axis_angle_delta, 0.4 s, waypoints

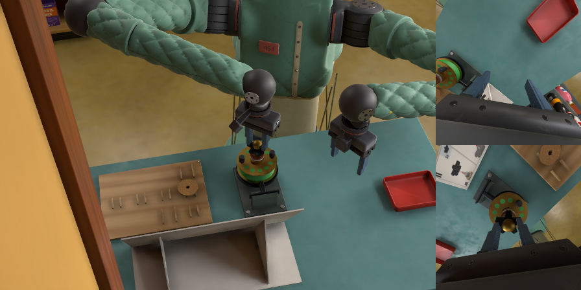R 624 -26 165, 0 0 -100, -36 -93 0, 35. L 689 214 203, 0 0 -100, 62 79 0, 75. Camera 1808 104 1514, -65 -13 -75, -16 99 -4

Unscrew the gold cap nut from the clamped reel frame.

right position: -0.1 0.0 0.0; rotation: 0.00 0.00 -1.00 45.4
left position: 0.0 0.0 0.0; rotation: 0.66 -0.40 0.64 0.1
